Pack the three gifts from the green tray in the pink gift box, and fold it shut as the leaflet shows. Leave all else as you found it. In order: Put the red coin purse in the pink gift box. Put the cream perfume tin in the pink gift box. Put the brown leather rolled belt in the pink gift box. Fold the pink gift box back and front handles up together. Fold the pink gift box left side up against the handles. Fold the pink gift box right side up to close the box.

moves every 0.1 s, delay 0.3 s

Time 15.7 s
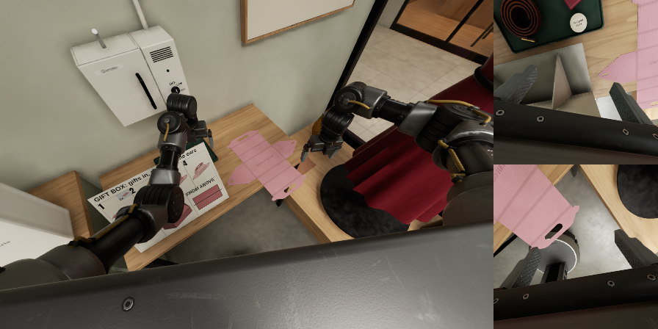C557 R573662360500600500599500513110e614578321 L448655369500600500599500512110e442619295

hold
L501495502503500501500
L503488506507501503500
L505477511513502507500
L508466517519503510500
L511456521524505513500
R500499499500500500470 L513448524528507515500
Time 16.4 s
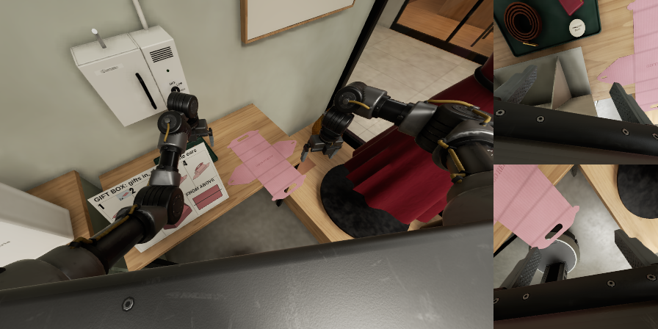C557 R573662360500600500599500513110e614578321 L449650372495599510599504511110e441620294

R494496498500498500500 L514443525530509516500
R486491496500496500500e496490506 L513444524530510517500
R476484493500493500500e492481511 L512445523530511518500
R470477490500490500500e489475514 L512447521528513518500
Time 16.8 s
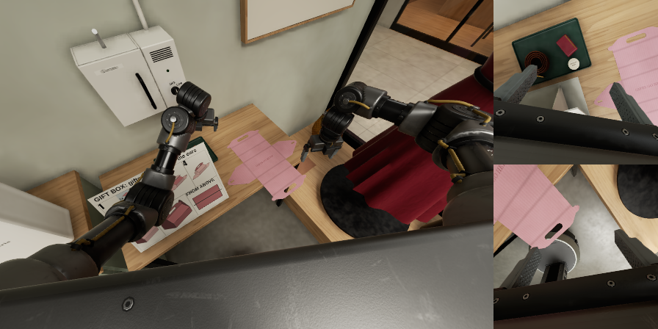C557 R572661360500600500599500513096e614577321 L454630381478585547598521507110e431618296

R465474487500489500500e485473516 L510450517526516519500
R465474487500489500500e481471517 L509456511523519520500
R466475488500489500500e478470517 L505466504519522520500
R467476489499489500500e476469516 L501478497513524519500
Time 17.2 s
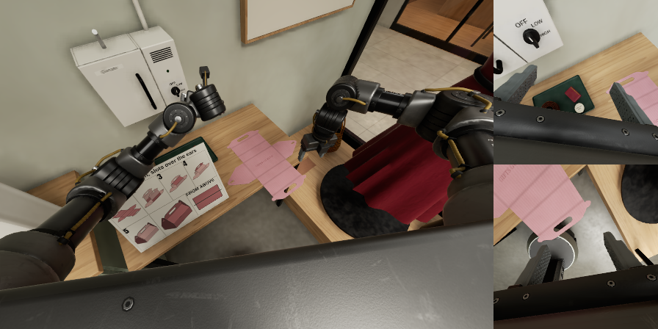C557 R561653356500600500597500526080e610569326 L460608390472552581590544503110e412600307

R467478488499489500500e475470514 L496491490506526518500
R466477488500489500500e473467513 L492501482500528518500e460426496
R465477487500489500500e470466512 L487511475495529518500e459440486
R465477488500488500500e467464510 L484518470491529518500
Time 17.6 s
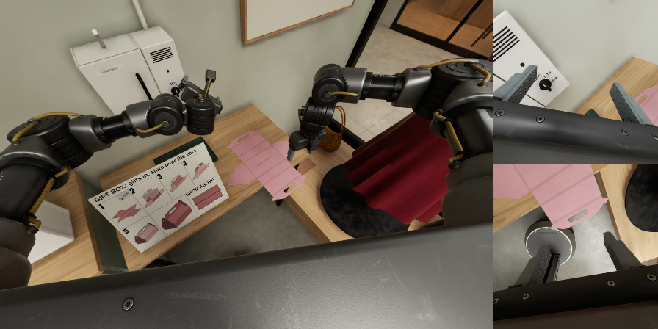C557 R547644351500600500591500541080e601556333 L461599389491528596572568487110e394570313

R463477489499488500500e464463508 L482521467488529518500
R462478489499488500500e463468506 L482521463485529519500
R462479488500488500500 L482518462483527518500
R463480486500488500500 L483516462481525519500e484462482
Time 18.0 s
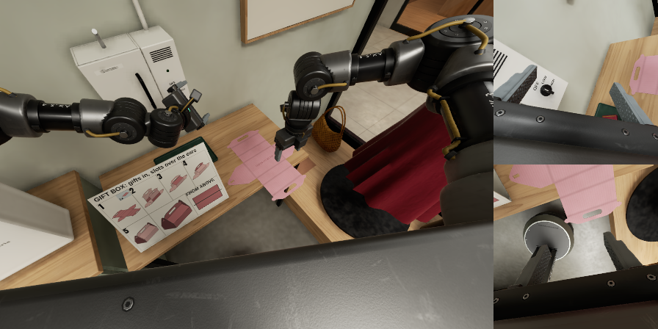C557 R532633346500600500583500555080e587540337 L455605377521540589541580455110e377550305

R463480485500488501500e465482501 L484513463479524520500
R463480486500488501500e462474498 L483509464478522521500
R463481486500487500500 L482506465477520522500
R462479486500487500500 L482500466476519522500
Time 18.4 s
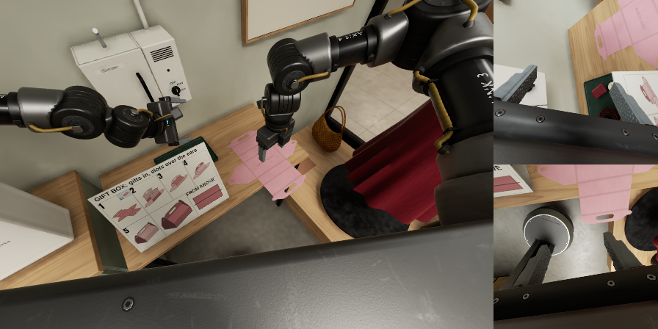C557 R517625341500600500573500569080e573532339 L448612361535568565499570428110e370536298

R463480487499488500500 L482496467475517522500
R463479489499488500500e465483492 L483491469475516523500
R465481490500488500500 L486489473477513521500
R471485491500490500500 L490490479481510517500
